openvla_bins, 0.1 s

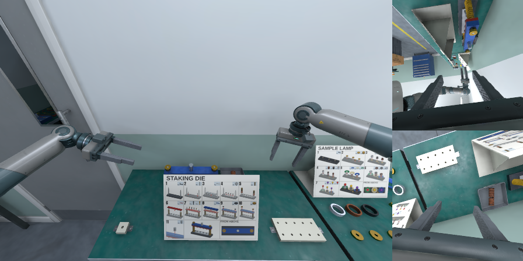R 422 147 661, -1 83 56, -91 -24 35, 86. L -259 100 575, 93 30 20, -1 -54 84, 79. Base. Camera 1552, 0 -84 -55

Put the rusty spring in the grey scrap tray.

137 129 123 128 130 130 180 128 128 128 128 128 128 158 128 128 128
